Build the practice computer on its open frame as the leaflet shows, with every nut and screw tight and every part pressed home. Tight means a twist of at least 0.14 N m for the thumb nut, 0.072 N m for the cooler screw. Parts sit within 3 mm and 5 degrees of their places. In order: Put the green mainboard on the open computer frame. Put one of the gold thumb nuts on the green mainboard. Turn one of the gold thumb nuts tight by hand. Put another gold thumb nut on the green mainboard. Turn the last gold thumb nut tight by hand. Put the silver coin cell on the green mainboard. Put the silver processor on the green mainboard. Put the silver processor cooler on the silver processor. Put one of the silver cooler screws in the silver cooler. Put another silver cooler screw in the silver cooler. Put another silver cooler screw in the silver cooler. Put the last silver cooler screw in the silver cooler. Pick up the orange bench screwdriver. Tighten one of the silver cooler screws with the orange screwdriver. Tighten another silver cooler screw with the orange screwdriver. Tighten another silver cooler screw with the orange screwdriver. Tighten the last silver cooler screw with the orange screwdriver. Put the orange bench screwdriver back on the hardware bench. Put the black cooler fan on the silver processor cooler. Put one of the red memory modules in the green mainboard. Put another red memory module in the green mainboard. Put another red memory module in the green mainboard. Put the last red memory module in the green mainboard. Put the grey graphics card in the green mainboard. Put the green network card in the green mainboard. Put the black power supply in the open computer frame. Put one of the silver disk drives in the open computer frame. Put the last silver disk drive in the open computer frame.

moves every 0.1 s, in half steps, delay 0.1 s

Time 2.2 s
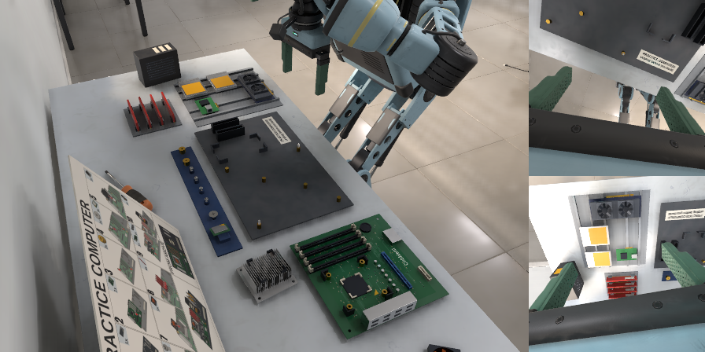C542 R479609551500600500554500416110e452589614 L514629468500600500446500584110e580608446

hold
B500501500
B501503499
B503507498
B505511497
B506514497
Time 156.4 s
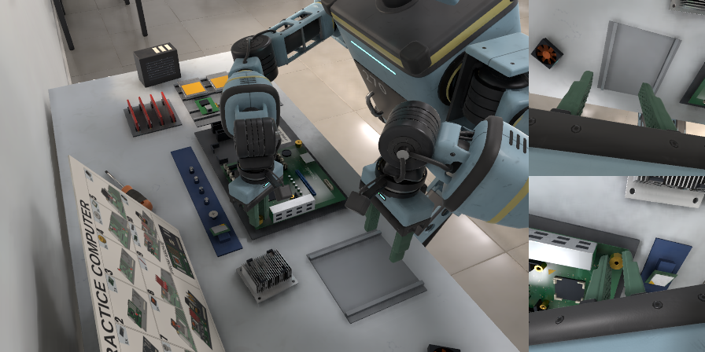C542 R488677409501600500430500429016e487625486 L540645366500600500460500592061e611611342

R499502498500538500500
R499502498500538500500
R499502498500538500500
R499502498500538500500
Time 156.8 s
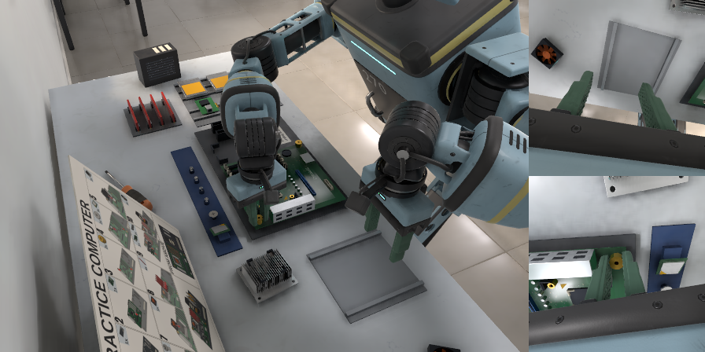C542 R489677409501600500412500452016e487625486 L540645366500600500460500592061e611611342

R499502498500540500500
R499502498500540500500
R498500497500538500500
R496502498500538500500
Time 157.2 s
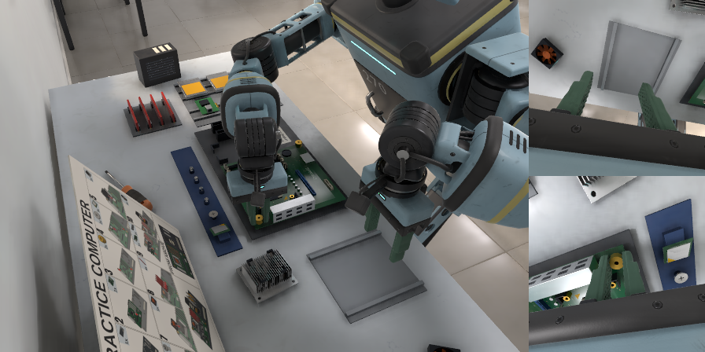C542 R489677409500600499402500480016e487626486 L540645366500600500460500592061e611611342

R496502498499538503500
R496502498499540503500
R496500498498540501500
R496502498498538501500
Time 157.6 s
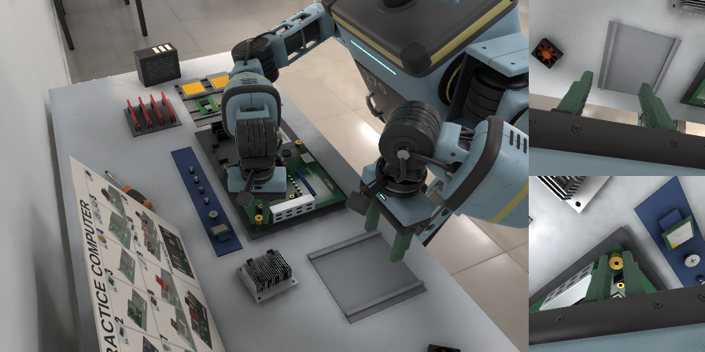C542 R489677409500600500400500510016e487626486 L540645366500600500460500592061e611611342

R496502498500538500500
R496502498500540500500
R496502498499540503500
R496502498499538503500
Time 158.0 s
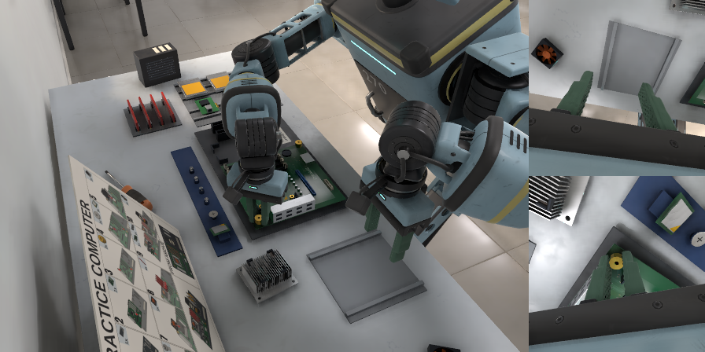C542 R489677409500600500408500539016e488627486 L540645366500600500460500592061e611611342

R496502498500538500500
R496502498500540500500
R496502498499540503500
R496502498499538503500
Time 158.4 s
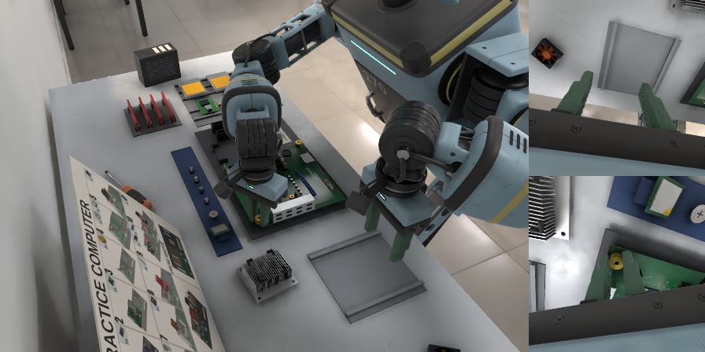C542 R489677409500600500423500564016e488627486 L540645366500600500460500592061e611611342

R496502498498538501500
R496500498500538500500
R496500498500540500500
R496502498499540503500
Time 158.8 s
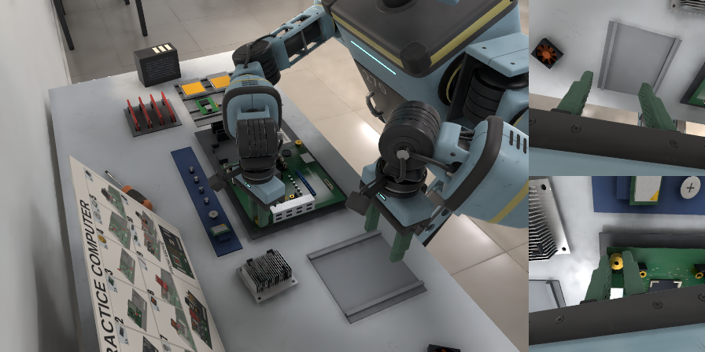C542 R489677408500600500444500583016e488628485 L540645366500600500460500592061e611611342

R496502498499538503500
R496502498498538501500
R496502498500540500500
R496502498500538500500
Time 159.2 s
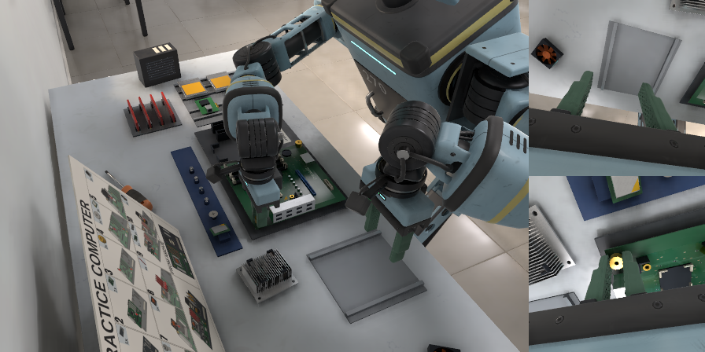C542 R489677408500600500471500596016e489629485 L540645366500600500460500592061e611611342

R496502498498538501500
R495502499499538503500
R495502499500528500500
R496502500500512500500
